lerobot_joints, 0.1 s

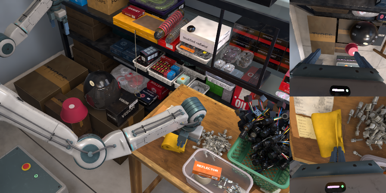R joints 30 53 57 51 -102 -41, 529 -707 35, -1 14 -99, 29 -95 -14, 2. L joints 48 0 68 0 -116 0, 725 239 81, 0 0 -100, 0 -100 0, 110. Torso joints 633. Camera -96 -1052 977, 55 46 -70, 64 -77 -1
{"right_j1.pos": 30.1, "right_j2.pos": 52.8, "right_j3.pos": 57.4, "right_j4.pos": 51.3, "right_j5.pos": -101.9, "right_j6.pos": -41.3, "right_grip.pos": 2, "left_j1.pos": 48.1, "left_j2.pos": 0.0, "left_j3.pos": 67.6, "left_j4.pos": 0.0, "left_j5.pos": -115.5, "left_j6.pos": -0.1, "left_grip.pos": 100, "t1.pos": 632.6}

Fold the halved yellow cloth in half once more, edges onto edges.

{"right_j1.pos": 31.6, "right_j2.pos": 53.3, "right_j3.pos": 56.7, "right_j4.pos": 50.9, "right_j5.pos": -103.0, "right_j6.pos": -42.0, "right_grip.pos": 21, "left_j1.pos": 48.1, "left_j2.pos": 0.0, "left_j3.pos": 67.6, "left_j4.pos": 0.0, "left_j5.pos": -115.5, "left_j6.pos": -0.1, "left_grip.pos": 100, "t1.pos": 632.7}
